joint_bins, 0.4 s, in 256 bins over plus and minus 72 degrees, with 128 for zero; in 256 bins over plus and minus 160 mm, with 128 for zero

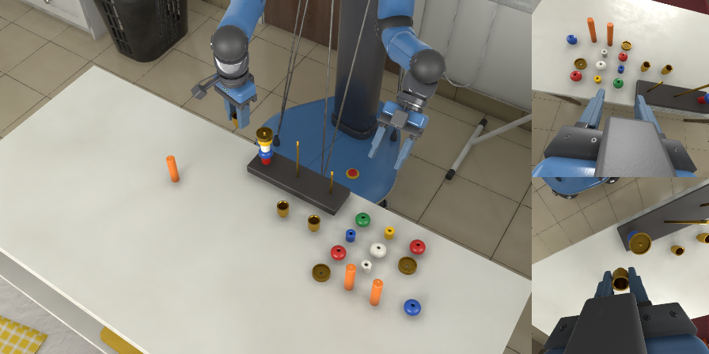R joints -34 51 54 0 -106 -140, 596 134 179, 0 0 -100, 10 100 0, 29. L joints 46 -4 122 27 -82 -34, 453 459 149, 70 9 -71, 13 -99 0, 54. Torso joints 667. Camera 1276 889 1217, -44 -44 -78, -67 74 -4

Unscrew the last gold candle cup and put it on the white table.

135 124 132 127 128 146 68 128 128 128 128 128 128 147 128
